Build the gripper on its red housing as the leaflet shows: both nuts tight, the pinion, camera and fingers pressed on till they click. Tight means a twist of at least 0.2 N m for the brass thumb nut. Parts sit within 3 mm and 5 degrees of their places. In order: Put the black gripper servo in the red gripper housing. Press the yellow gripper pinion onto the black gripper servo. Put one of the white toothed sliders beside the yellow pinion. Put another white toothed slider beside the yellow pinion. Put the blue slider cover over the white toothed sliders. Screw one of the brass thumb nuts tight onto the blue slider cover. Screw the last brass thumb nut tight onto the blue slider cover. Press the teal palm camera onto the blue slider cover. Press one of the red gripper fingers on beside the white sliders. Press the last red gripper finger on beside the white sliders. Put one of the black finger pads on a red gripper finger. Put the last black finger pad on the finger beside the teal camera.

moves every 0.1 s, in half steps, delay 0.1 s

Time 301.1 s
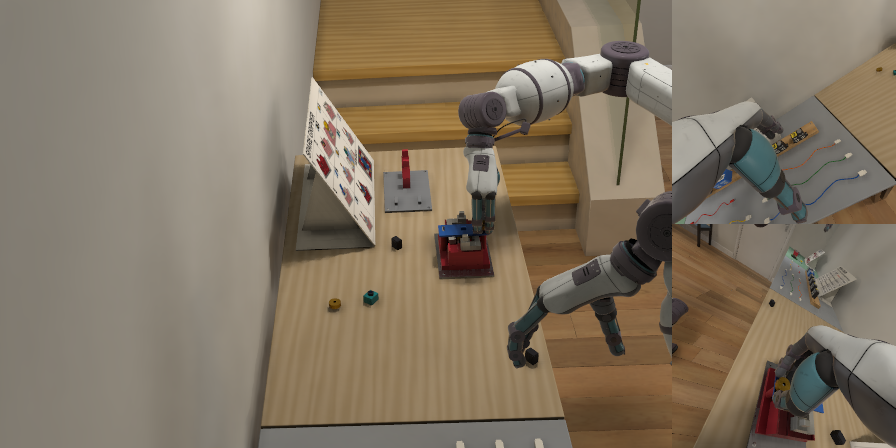C532 R569785695500600500476500403022t521534653i534576655m509577655e666736781 L571722511500600500600500497119t521514652i530370654m506370654e646755457

Ri500496500m500499500
Rt501512497i498494497m499495497
Rt503525492i497489495m499489494
Rt503529490i497487495m499486494
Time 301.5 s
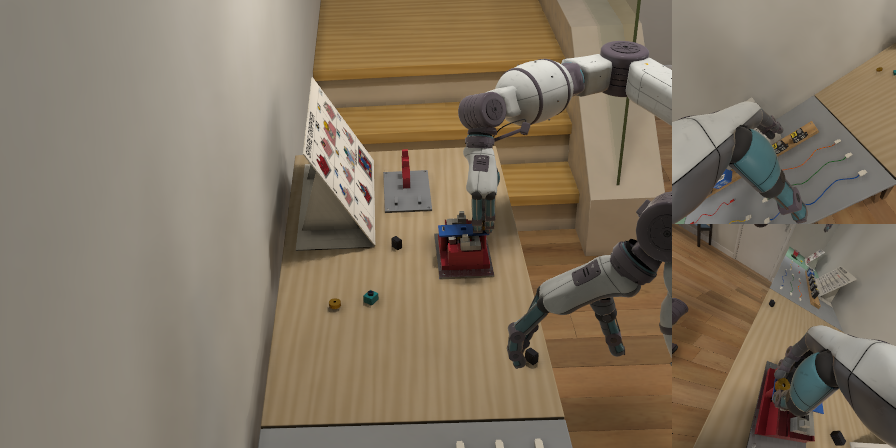C532 R569785695500600501476500403017t521536653i534572654m509575654e666736781 L571722510500600500600500497119t521514652i530370654m506370654e646755457

R500500500500502500500t502522493i498489496m499490495
R500498500500512500500
R500498500500524500500t501522493m499489495
R498500501500530500500t501521493m500490496
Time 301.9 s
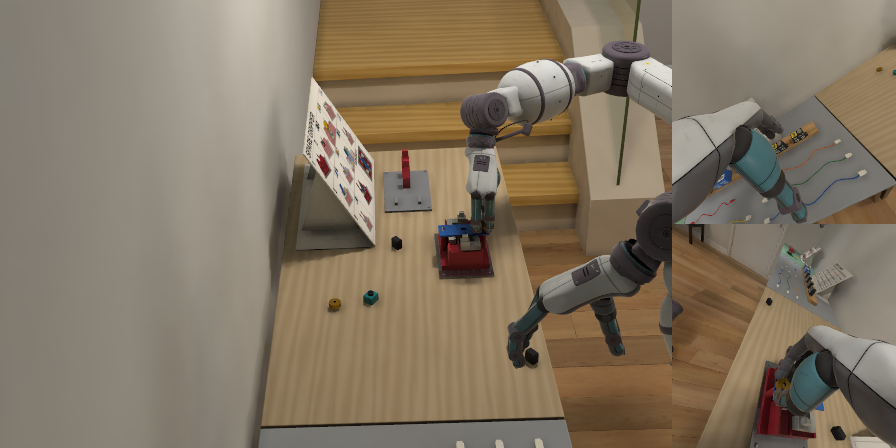C532 R569786695500600500469500405015t521537652i534572654m508574654e667736781 L571722511500600500600500497119t521514652i530370654m506370654e646755457

R498500501498530501500e525492509
R498498501498530501500t504522493m500489495
R498498501500532500500t505526491i497488495m499487494
R497500502501532502500t507529490i497487495m499485493
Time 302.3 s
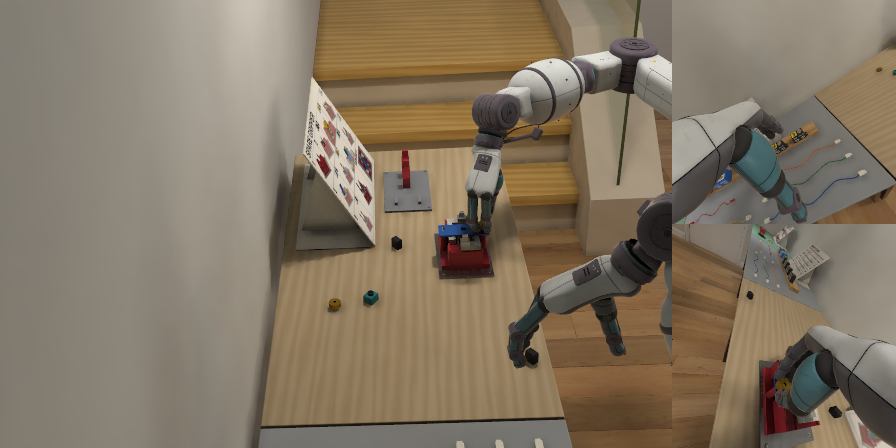C532 R569786695500600500449500414015t518538652i534571654m509575654e672735782 L571722511500600500600500497119t521514652i530370654m506370654e646755457

R496500500501532502500t507530489i497486495m498484493
R497498502500532500500
R497498502500530500500t508531489
R497500502501522502500
